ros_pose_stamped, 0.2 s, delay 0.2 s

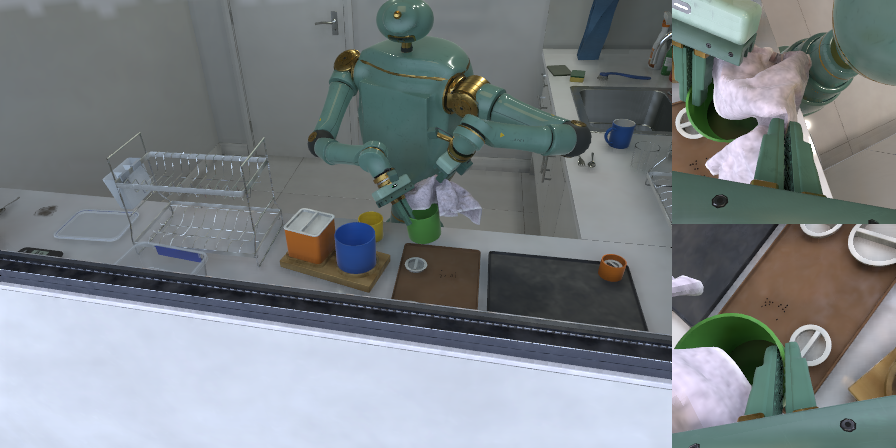R 366 261 149, 3 66 -75, 97 -20 -14, 5. L 271 298 260, -17 -50 -85, -99 5 16, 3. Base. Camera 1330 998 994, -55 -60 -57, -70 71 -7
right_pose: {position: {x: 0.3656, y: 0.2606, z: 0.1486}, orientation: {x: -0.739, y: -0.573, z: -0.230, w: 0.270}}
right_gripper: {position: 0.0048}
left_pose: {position: {x: 0.2712, y: 0.2981, z: 0.2603}, orientation: {x: 0.678, y: -0.682, z: 0.123, w: 0.244}}
left_gripper: {position: 0.0032}
base: {forward: 0.0000, left: 0.0000, turn_left: 0.000}

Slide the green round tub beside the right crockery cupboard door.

right_pose: {position: {x: 0.3656, y: 0.2605, z: 0.1489}, orientation: {x: -0.739, y: -0.573, z: -0.230, w: 0.271}}
right_gripper: {position: 0.0000}
left_pose: {position: {x: 0.2708, y: 0.2992, z: 0.2615}, orientation: {x: 0.679, y: -0.680, z: 0.118, w: 0.251}}
left_gripper: {position: 0.0000}
